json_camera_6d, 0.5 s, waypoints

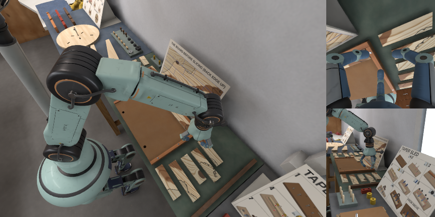R 144 127 674, 3 50 87, -35 82 -46, 58, tips 0 -37 138, 33 18 139, -32 19 139. Base. Camera 693, 0 -54 -84
{"arm": {"position": [0.144, 0.127, 0.674], "rotation": [0.936, 0.292, -0.195, -0.350, 0.818, -0.456], "gripper": 0.058, "thumb": [0.000, -0.037, 0.138], "index": [0.033, 0.018, 0.139], "middle": [-0.032, 0.019, 0.139]}, "base": [0.000, 0.000, 0.000]}

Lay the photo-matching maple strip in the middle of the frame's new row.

{"arm": {"position": [0.196, 0.173, 0.661], "rotation": [0.529, 0.709, -0.467, -0.847, 0.474, -0.240], "gripper": 0.058, "thumb": [0.000, -0.037, 0.138], "index": [0.032, 0.018, 0.139], "middle": [-0.032, 0.019, 0.139]}, "base": [0.000, 0.000, 0.000]}
